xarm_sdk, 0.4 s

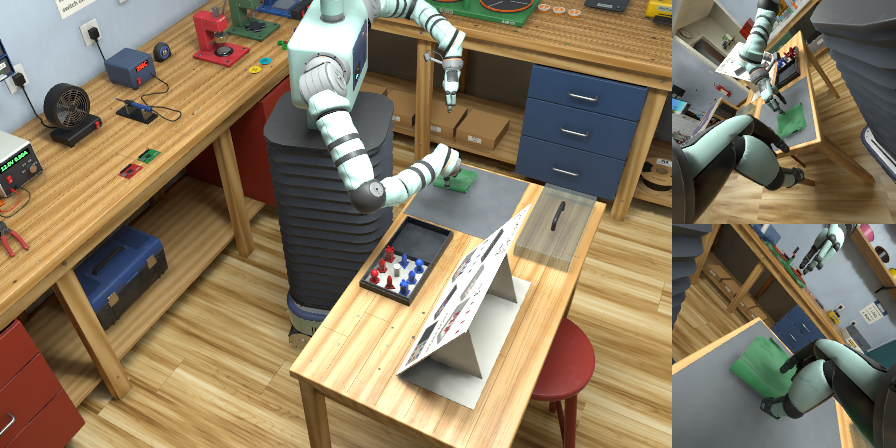R 367 -85 41, 4 11 -99, 28 95 11, 26, tips 13 13 104, 13 65 106, 5 37 62. L 325 160 143, 0 0 -100, -24 97 0, 16, tips 13 -19 105, 12 -59 105, 5 -36 62. Base. Camera 451 -1616 1320, -21 69 -69, 97 23 -6
right.set_servo_cartesian([367.4, -84.5, 41.0, 173.5, 0.2, 163.6])
right.set_gripper_position(272)
right.move_thumb(12.9, 12.6, 104.3)
right.move_index(13.0, 65.5, 105.6)
right.move_middle(5.4, 36.5, 62.3)
left.set_servo_cartesian([324.7, 159.5, 142.6, -179.9, -0.2, -166.2])
left.set_gripper_position(164)
left.move_thumb(12.8, -19.5, 104.7)
left.move_index(12.5, -58.9, 105.4)
left.move_middle(5.5, -36.4, 62.0)
base.move(0.0, 0.0, 0.0)

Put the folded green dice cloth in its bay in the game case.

right.set_servo_cartesian([369.4, -80.3, 36.3, 173.6, 0.1, 165.0])
right.set_gripper_position(172)
right.move_thumb(13.0, 19.2, 104.3)
right.move_index(13.0, 59.5, 105.6)
right.move_middle(5.4, 36.5, 62.9)
left.set_servo_cartesian([324.8, 159.4, 142.6, -180.0, -0.2, -166.2])
left.set_gripper_position(163)
left.move_thumb(12.9, -19.6, 104.7)
left.move_index(12.4, -58.6, 105.4)
left.move_middle(5.4, -36.2, 62.5)
base.move(0.0, 0.1, 0.0)
